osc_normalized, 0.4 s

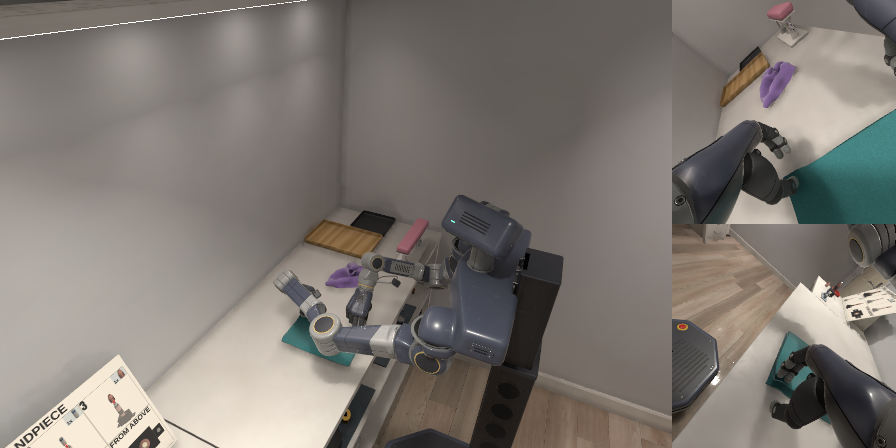R 387 -80 40, 0 0 -100, -1 100 0, 35, tips 15 22 124, 24 72 125, 6 72 125, -10 40 66, -21 39 59. L 606 -71 36, 0 0 -100, -2 100 0, 34, tips 15 -22 125, 24 -72 125, 6 -71 125, -10 -40 66, -21 -40 59. Base. Camera -36 1060 1179, 37 -78 -51, -90 -44 2

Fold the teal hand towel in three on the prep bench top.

[0.002, -0.010, -0.086, 0.000, 0.000, 0.000, 0.27, 0.000, 0.000, 0.000, 0.000, 0.000, 0.000, 0.000, 0.000, 0.000, 0.000, 0.000, 0.000, 0.000, 0.000, 0.000, 0.003, -0.008, -0.070, 0.000, 0.000, 0.000, 0.28, 0.000, 0.000, 0.000, 0.000, 0.000, 0.000, 0.000, 0.000, 0.000, 0.000, 0.000, 0.000, 0.000, 0.000, 0.000, 0.000, 0.000, 0.000]
